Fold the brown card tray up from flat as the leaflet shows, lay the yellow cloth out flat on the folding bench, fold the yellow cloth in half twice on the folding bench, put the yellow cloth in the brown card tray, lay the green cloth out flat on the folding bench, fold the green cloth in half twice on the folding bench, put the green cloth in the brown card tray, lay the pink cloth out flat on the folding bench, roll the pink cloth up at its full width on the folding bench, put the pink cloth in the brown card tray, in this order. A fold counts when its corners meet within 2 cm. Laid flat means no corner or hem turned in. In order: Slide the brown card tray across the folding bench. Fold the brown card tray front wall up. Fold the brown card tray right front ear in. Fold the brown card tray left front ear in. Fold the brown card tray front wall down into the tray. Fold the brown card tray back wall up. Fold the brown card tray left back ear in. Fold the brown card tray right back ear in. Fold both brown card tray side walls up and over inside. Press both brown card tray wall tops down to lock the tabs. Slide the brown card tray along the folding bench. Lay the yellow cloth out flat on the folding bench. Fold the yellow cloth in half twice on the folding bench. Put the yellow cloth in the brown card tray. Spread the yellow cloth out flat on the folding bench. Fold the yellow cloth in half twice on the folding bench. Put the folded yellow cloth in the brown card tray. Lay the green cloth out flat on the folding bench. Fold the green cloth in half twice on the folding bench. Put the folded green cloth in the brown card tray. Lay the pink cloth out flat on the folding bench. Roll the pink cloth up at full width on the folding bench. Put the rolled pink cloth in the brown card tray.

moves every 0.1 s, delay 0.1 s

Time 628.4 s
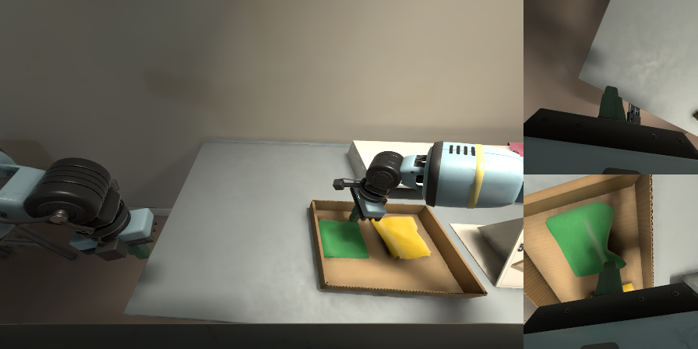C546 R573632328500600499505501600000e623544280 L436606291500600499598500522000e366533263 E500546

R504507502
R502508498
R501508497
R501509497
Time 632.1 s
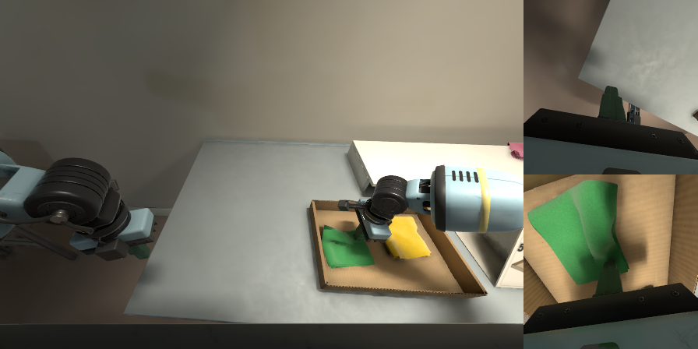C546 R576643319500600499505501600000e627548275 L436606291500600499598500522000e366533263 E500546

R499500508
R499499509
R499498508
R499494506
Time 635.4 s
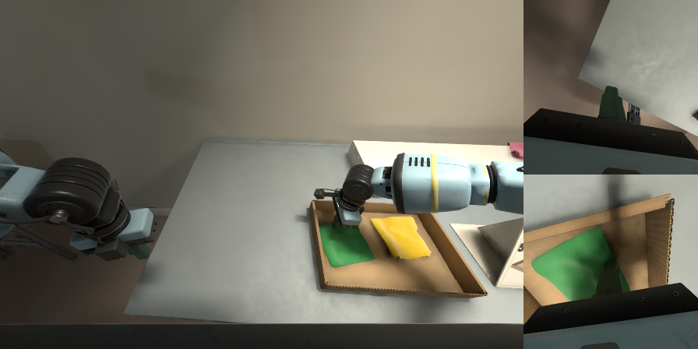C546 R562643329500600499505501600000e615550287 L436606291500600499598500522000e366533263 E500546

R501500507
R501499506
R501494504e499494501
R501487501
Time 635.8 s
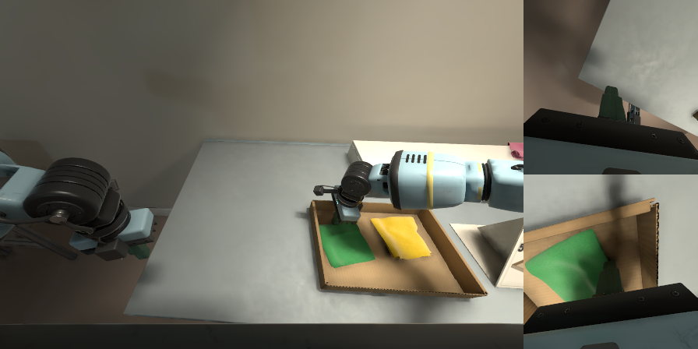C546 R562643332500600499505501600000e613551288 L436606291500600499598500522000e366533263 E500546

R501484499
R502483498
R506478495
R511472492
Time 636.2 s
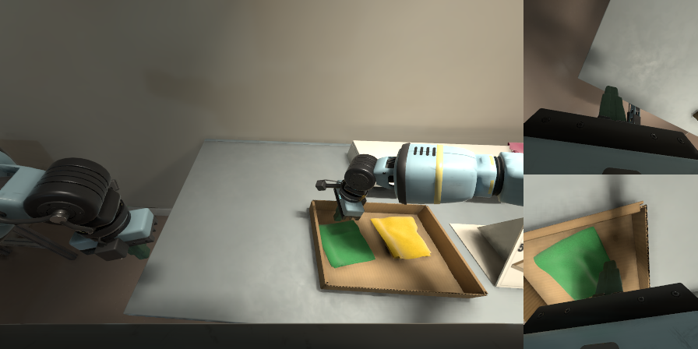C546 R563637332500600500505500600000e615547287 L436606291500600499598500522000e366533263 E500546

R513469489
R512471490e514484485
R507483495
hold
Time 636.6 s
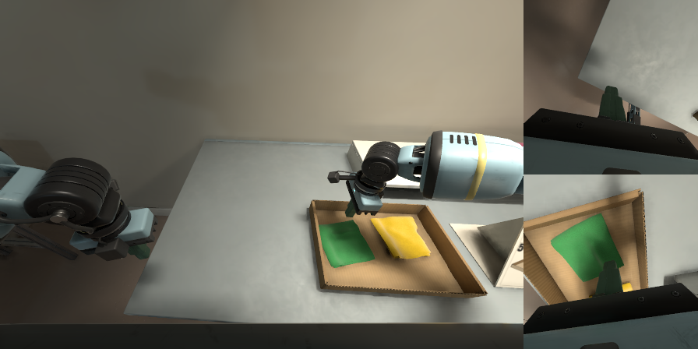C546 R568625328500600500505500600000e622541281 L436606291500600499598500522000e366533263 E500546

hold
hold
hold
hold
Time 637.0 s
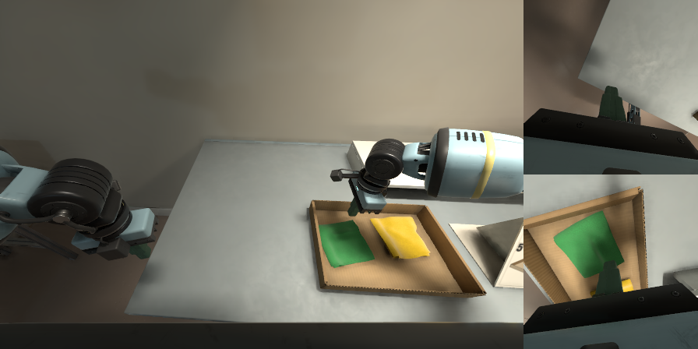C546 R569624328500600499505501600000e622540280 L436606291500600499598500522000e366533264 E500546

R503491506502507500514
R507481512504513501515
R509477515505515501500
R509477516505515501509
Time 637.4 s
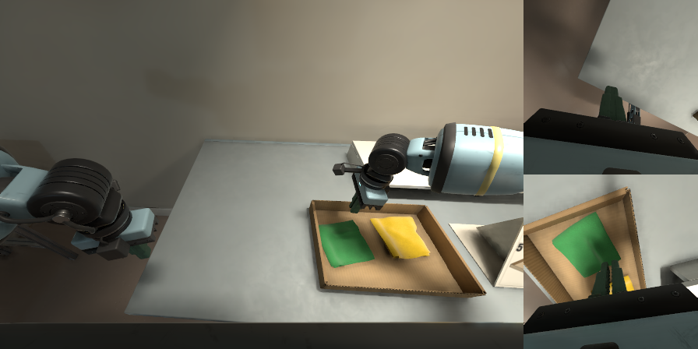C546 R570619331499600503515498599013e623539279 L436606291500600499598500522000e366533263 E500546

R508477516504515501500
R507477516504515501508
R508477516505515501500e501489497
R509478515505515501503
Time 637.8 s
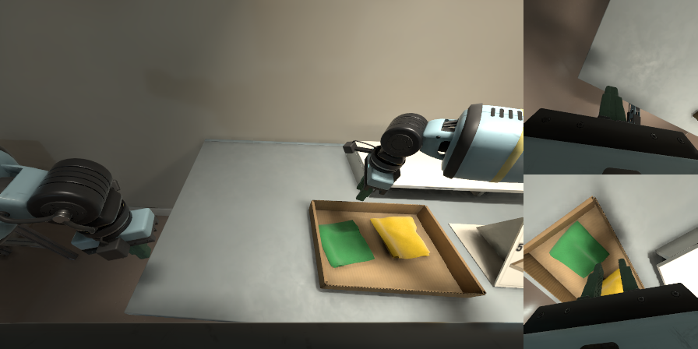C546 R574609338499600510538491592030e625536277 L436606291500600499598500522000e366533264 E500546

R508482515504515502500
R506486515503515503504
R505489515503514504500
R506489515503514504503
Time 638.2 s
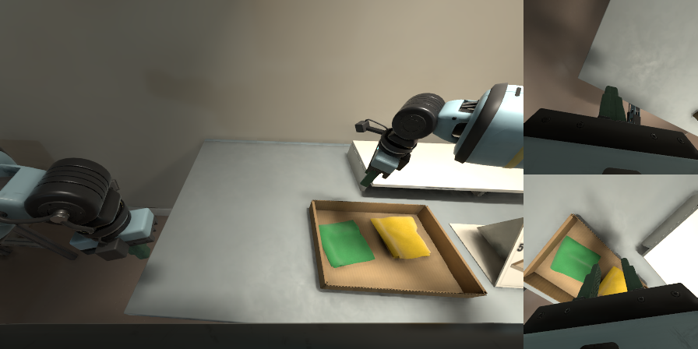C546 R577601344499599516559488580037e625532276 L436606291500600500598500522000e366533263 E500546

R507489515503515504500
R506489516503515504503
R506489515504514504500
R505489515504514504504e498494501
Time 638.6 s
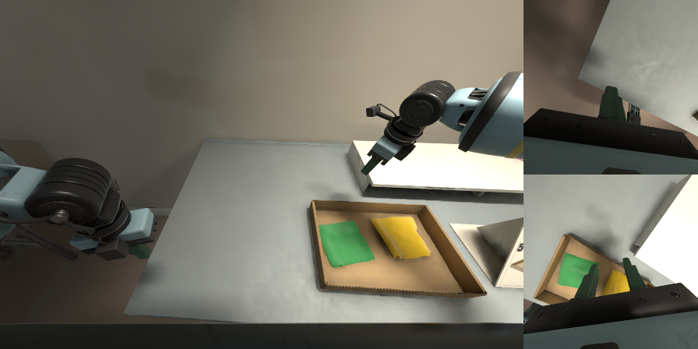C546 R580596351497598521576489564043e625532276 L436606291500600499598500522000e366533263 E500546

R505489515503514504500
R505488515503514503503
R506487516503515503500
R507489515503515504503
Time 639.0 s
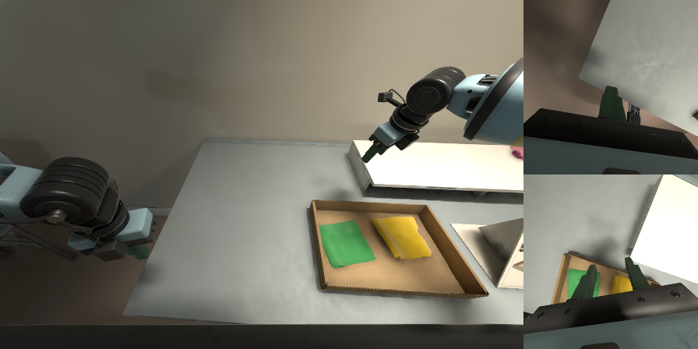C546 R582590357497596527588490546050e624529277 L436605290500600500598500522000e366532263 E500546

R506489515504514504500
R506488515504514504504
R506488515503515504500
R506489515503514504503
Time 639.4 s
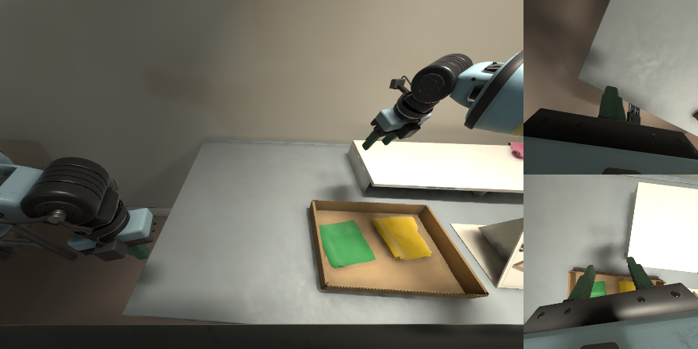C546 R585585364497595532597494524057e622528278 L436605290500600499598500522000e366532263 E500546

R506489516503514504500
R506489514503513503500e494495504
R504493508502508502500e496494502
hold
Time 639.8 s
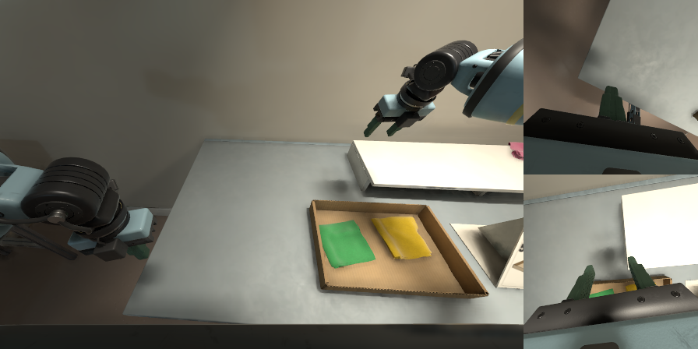C546 R588580371499593537600500503060e619527280 L436605290500600499598500522000e366532263 E500546

hold
hold
hold
B500499500
B500497500
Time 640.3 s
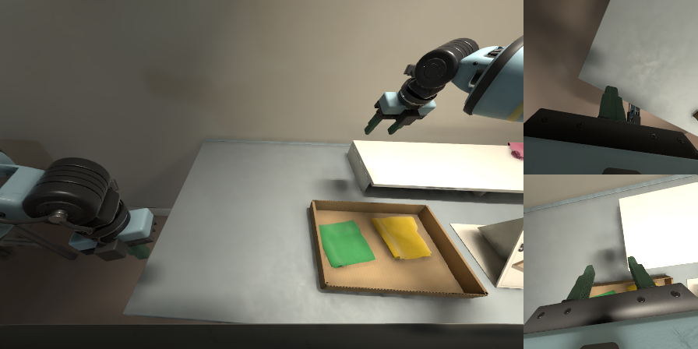C546 R588579371499593537600500500060e619526280 L436606290500600499598500522000e366533263 E500546

B500495500
B499492500
B499490500
R501500500 B500489500
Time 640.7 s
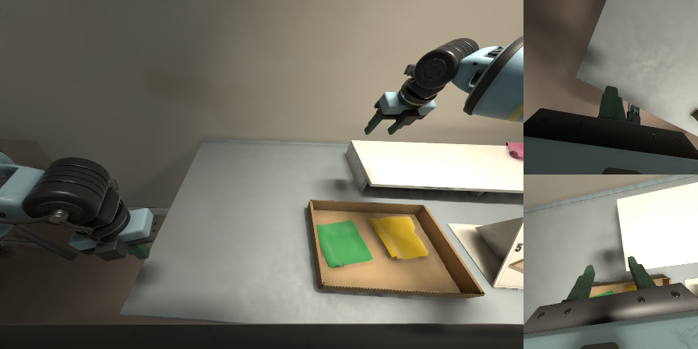C546 R588579371500593537600500500060e619526280 L436606290500600499598500522000e366533263 E500546

B500487500
B499484500
B499482500
B499481500
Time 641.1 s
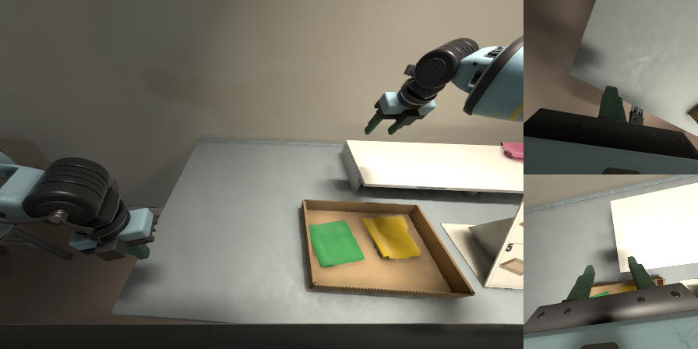C546 R588579371500593537600500500060e618526280 L436606290500600499598500522000e365532263 E500546

B499479501
B499477501
B498476500
B498474500
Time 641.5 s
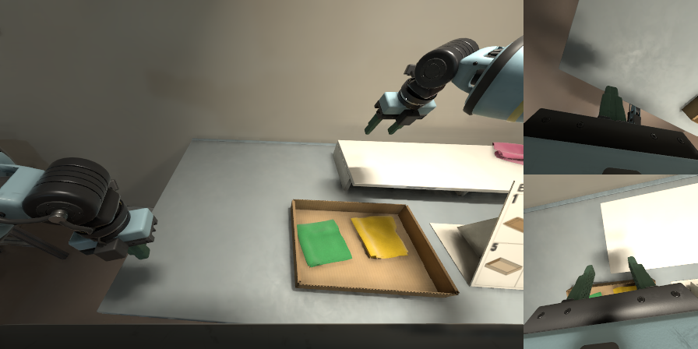C546 R588579371500593537600500500060e618526280 L436606290500600499598500522000e365533263 E500546

B499472500
B499471500
B498469500
B498468501
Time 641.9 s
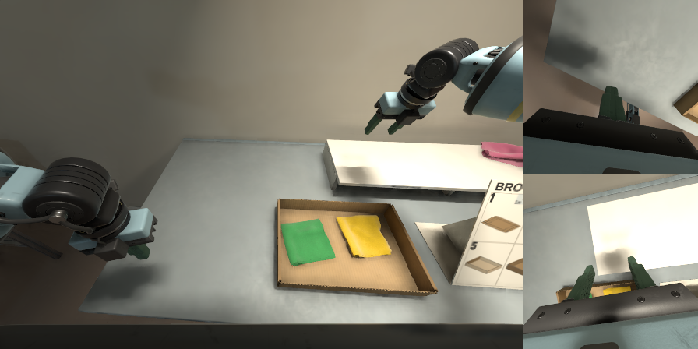C546 R588579371500593537600500500060e618526280 L436606290500600499598500522000e364533263 E500546

B498467501
B498466500
B498465500
B498464500
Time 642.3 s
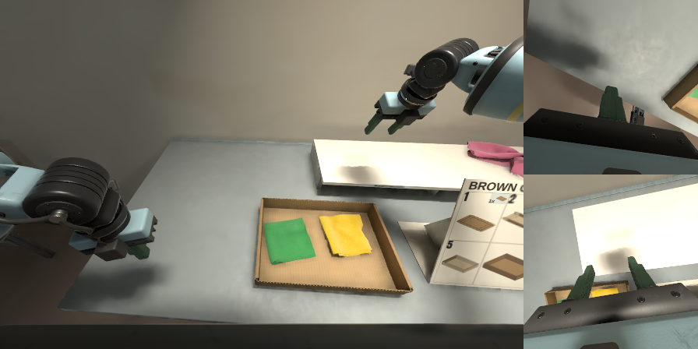C546 R588579371499593537600500500060e617527280 L436606290500600499598500522000e364533263 E500546

B498463501
B498462501
B498462500
B498461500
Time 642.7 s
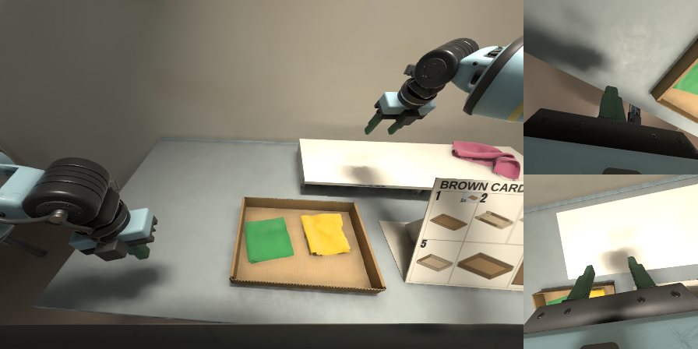C546 R588579371499593537600500500060e617527280 L436606290500600499598500522000e364533263 E500546

B498460500
B498460501
B498461501
B498461500
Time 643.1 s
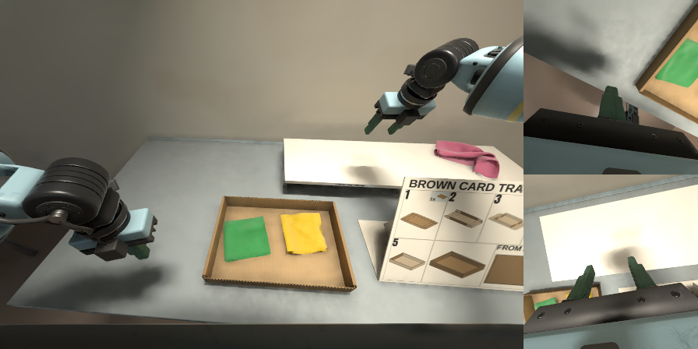C546 R588579371499593537600501500060e617527280 L436606290500600499598500522000e364533263 E500546

B498460500
B498460500
B498461501
B498462501
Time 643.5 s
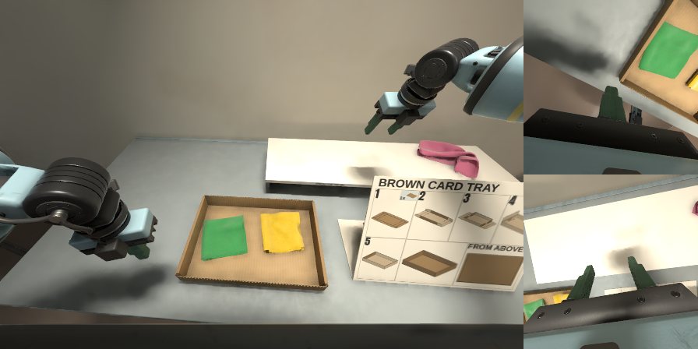C546 R588579371499593537600500500060e617527280 L436606290500600499598500522000e364533263 E500546

B498462500
B498463500
B498463500
B498463500
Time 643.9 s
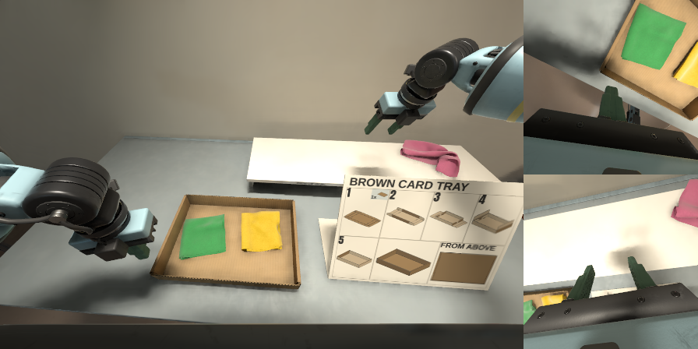C546 R588579371499593537600500500060e617527280 L436606290500600499598500522000e364533263 E500546

B498465501
B498466501
B498467500
B499468500
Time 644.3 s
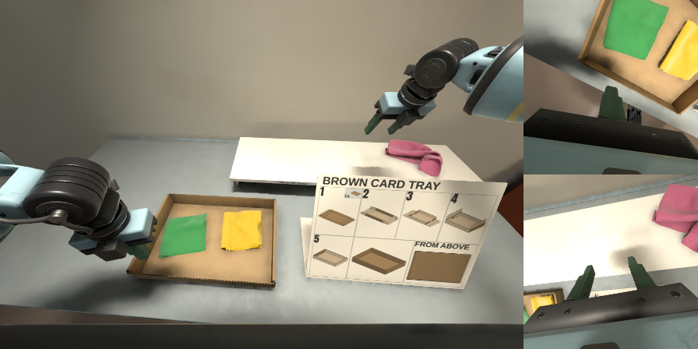C546 R588579371499593537600500500060e617527280 L436606290500600499598500522000e364533263 E500546

B499470500
B498471500
B498473500
B499475501
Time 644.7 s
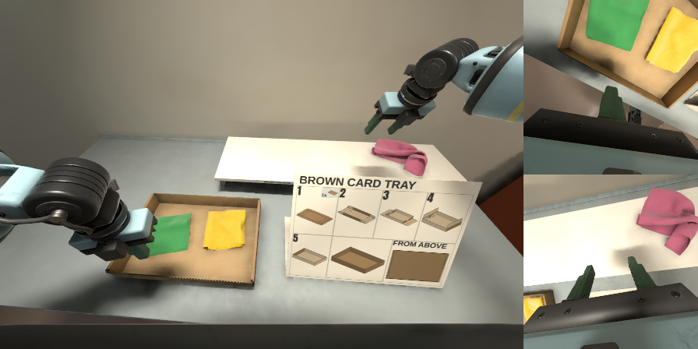C546 R588579371499593537600500500060e618527280 L436606290500600499598500522000e364533263 E500546

B499476501
B499477500
B499479500
B499482500
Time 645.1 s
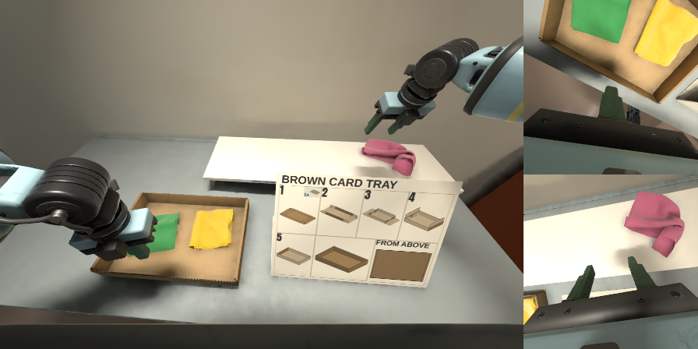C546 R588579371499593537600500500060e618527280 L436606290500600499598500522000e365533263 E500546

B499483500
B499485500
B499487500
B499489500
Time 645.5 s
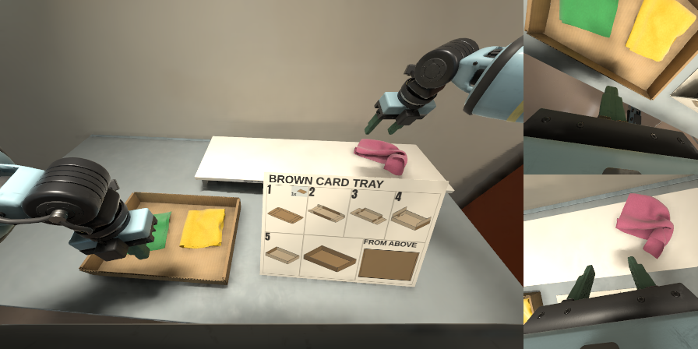C546 R588579371499593537600500500060e618527280 L436606290500600499598500522000e365533263 E500546

B500491500
B500494500
B500496500
B500497500
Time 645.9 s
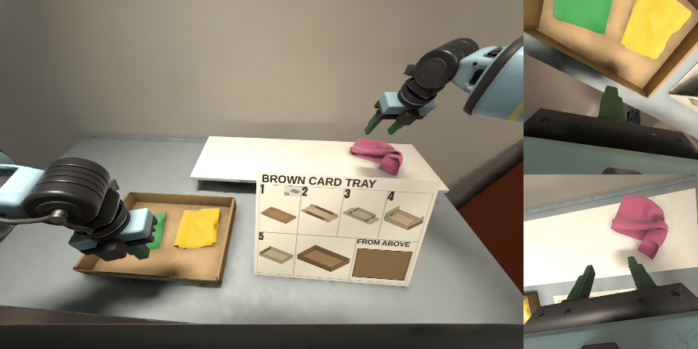C546 R588579371499593537600501500060e619527280 L436606290500600499598500522000e366533263 E500546

hold
hold
hold
R507508500500505500504
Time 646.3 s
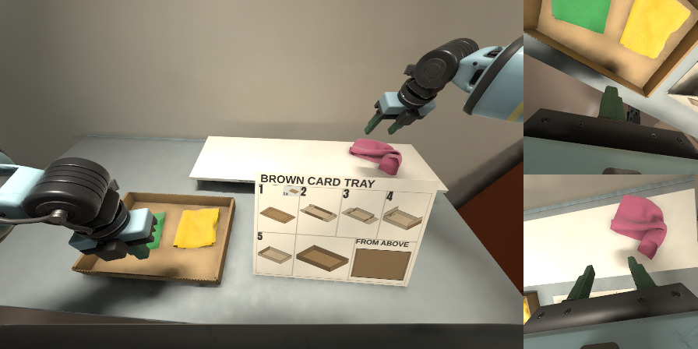C546 R588579371499593537600500500060e619527280 L436606290500600499598500522000e366533263 E500546

R514515500500509500507
R517519500500511500500
R517518499500511500504
R517519499500511500500
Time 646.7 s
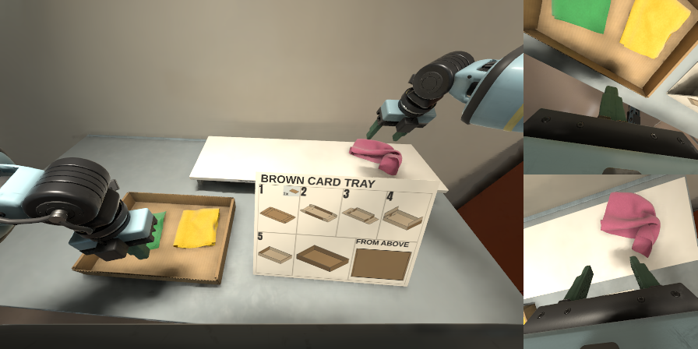C546 R594586371504593537599500487071e620529280 L436606290500600499598500522000e366533263 E500546

R517518500500511500503
R517517500500511500500
R517517500500511499504
R516517500500511499500e499503501
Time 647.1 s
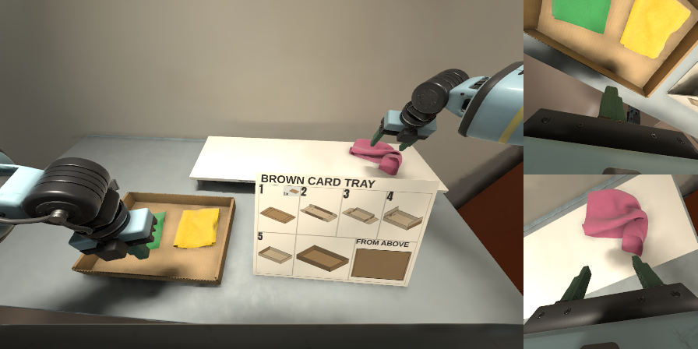C546 R602594371511593536596500470078e621532280 L436606290500600499598500522000e366533263 E500546

R516517499500511500503e500503501
R517516499501511500500
R517518498500511500504
R516515500500511500500
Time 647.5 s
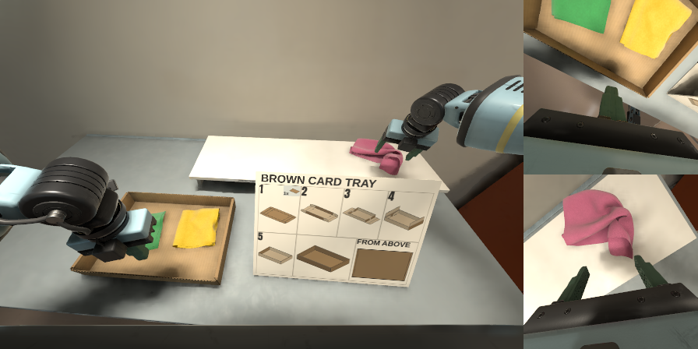C546 R609600370517593534589500454085e622533280 L436605290500600499598500522000e366532262 E500546

R515517500500510500500
R509510501501506500500
hold
hold
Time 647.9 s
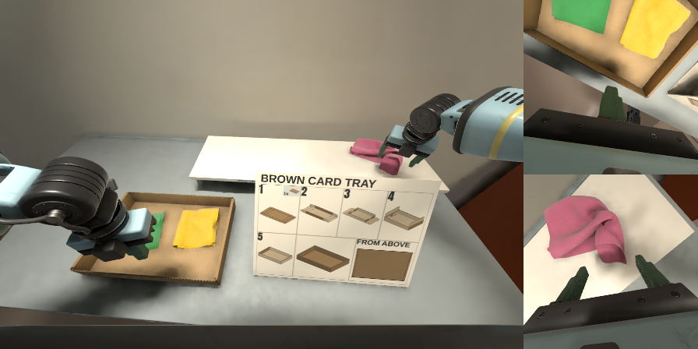C546 R614606370521593532583501444085e621536280 L436605290500600499598500522000e366532262 E500546

hold
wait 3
R499499500
hold
hold
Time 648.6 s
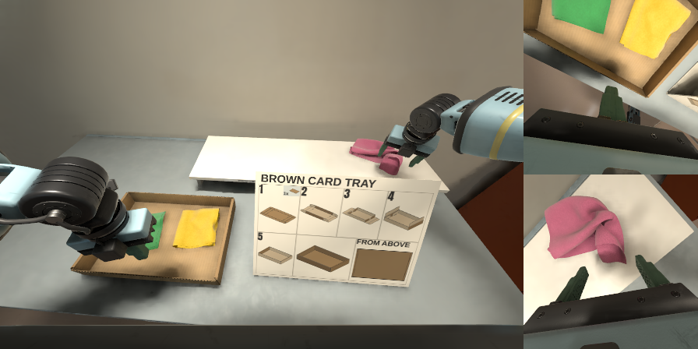C546 R614606370521593532583501444085e621536280 L436605290500600499598500522000e366532263 E500546

hold
R502507502499500500503
R504513504499500500495
R504516505
R503514506501500500495
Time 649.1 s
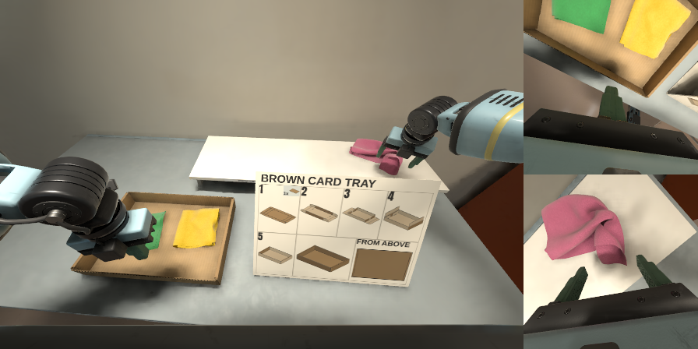C546 R615609371521593531583500444083e620538282 L436605290500600499598500522000e366532263 E500546

R503514505
R503514504
R503514504
R503512503e494504505
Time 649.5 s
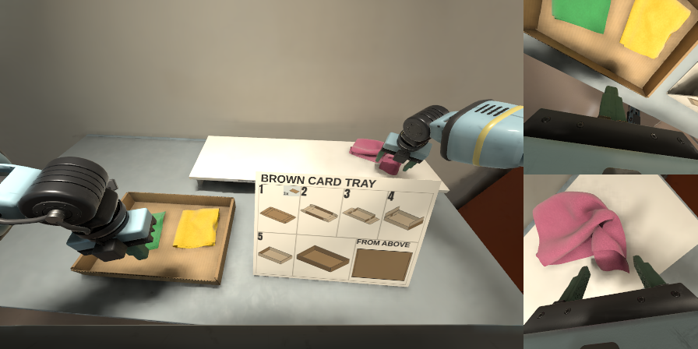C546 R616615373521593531583500444078e619542284 L436605290500600499598500522000e366532263 E500546

R503510503
R502508504
hold
hold
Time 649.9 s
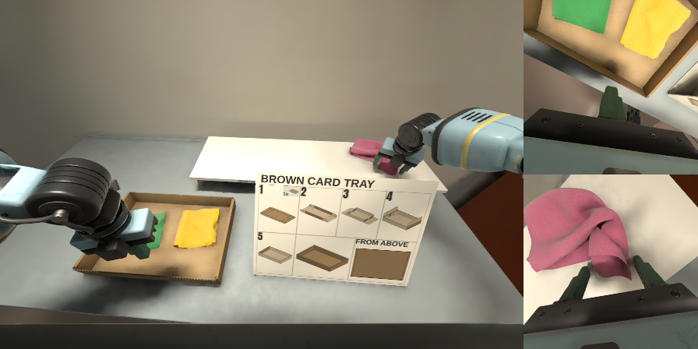C546 R617621376521593531583500444078e616545286 L436606291500600499598500522000e366533263 E500546

R500499500500501500490
hold
hold
hold
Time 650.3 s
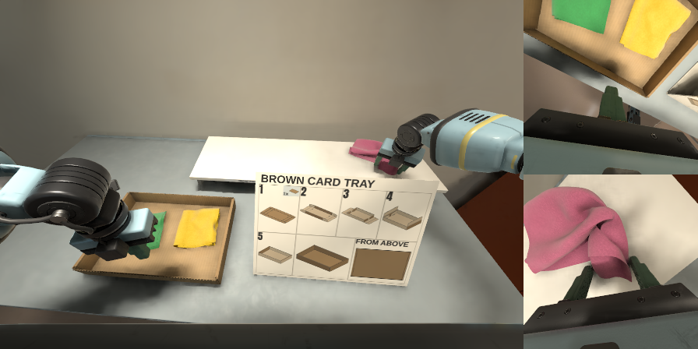C546 R617621376521593531583500444068e616545286 L436606291500600499598500522000e366533263 E500546

R500500500500500500491
hold
R500500500500500500490
hold
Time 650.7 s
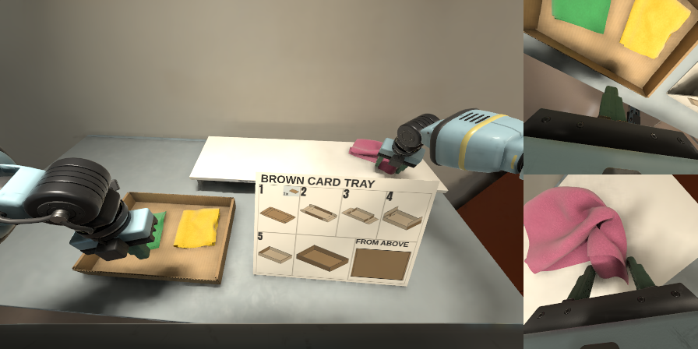C546 R617621376521593531583500444059e616545286 L436606291500600499598500522000e366533263 E500546

hold
hold
R500500500500500500490
hold
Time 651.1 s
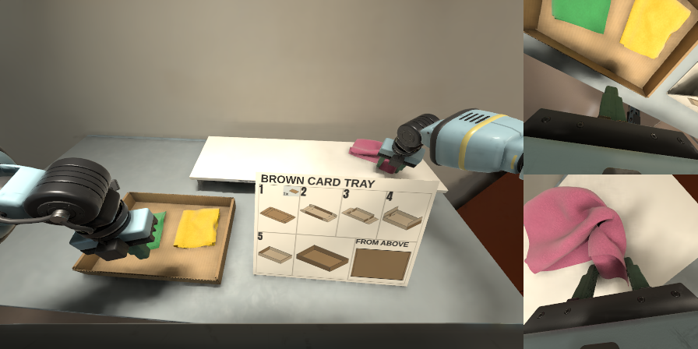C546 R617621376521593531583500444042e616545286 L436606291500600499598500522000e366533263 E500546

hold
hold
R500500500500500500490
hold
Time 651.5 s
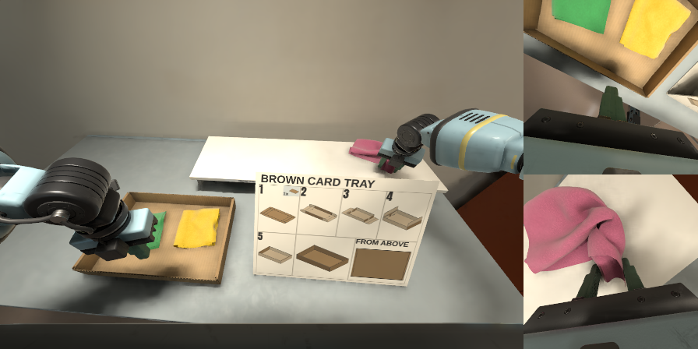C546 R617621376521593531583500444032e616545286 L436606291500600499598500522000e366533263 E500546

hold
hold
R500500500500500500490
hold
hold
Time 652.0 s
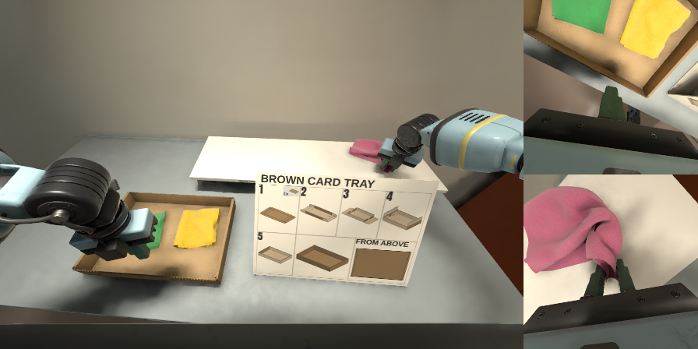C546 R617621376521593531583500444019e616545286 L436606291500600499598500522000e366533263 E500546

hold
R500500500500500500491
hold
hold
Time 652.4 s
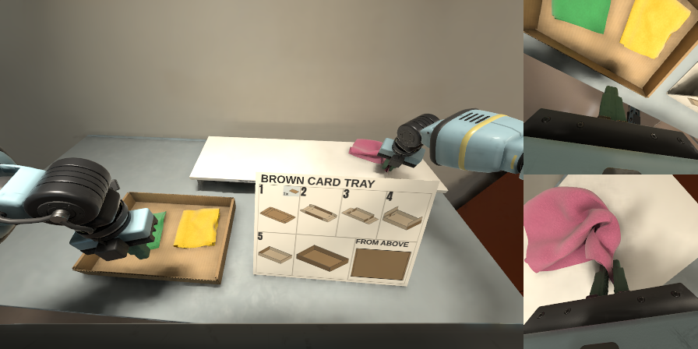C546 R617621376521593531583500444010e616545286 L436606291500600499598500522000e366533263 E500546

hold
R500500500500500500495
R500500500500500500495
hold
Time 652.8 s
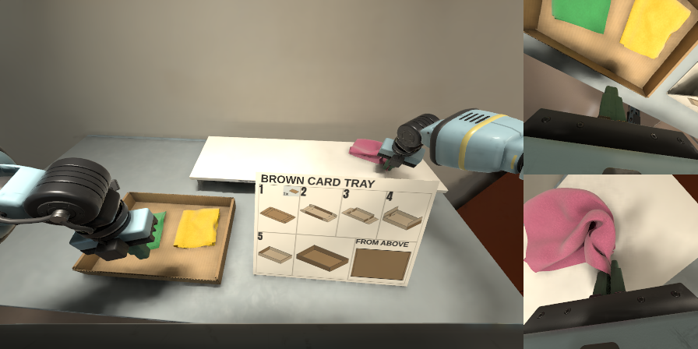C546 R617621376521593531583500444004e616545286 L436606291500600499598500522000e366533263 E500546

hold
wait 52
R500489502501498500500
R499477504501497500500
R499472504501497500500
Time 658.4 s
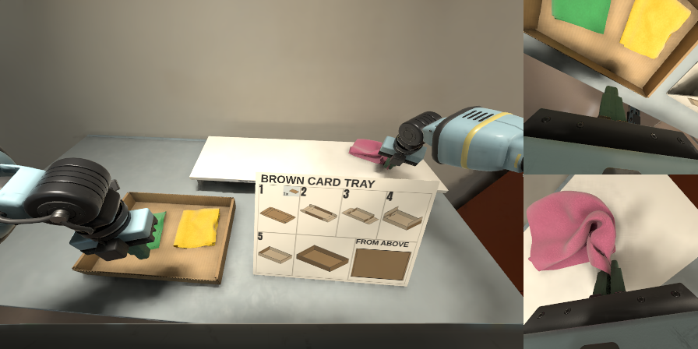C546 R617618376520592532584501445004e616545286 L436606291500600499598500522000e366533263 E500546

R499475503501497500500
R500475505502497500500
R500475505502497500500
R499474505501497500500e500487498
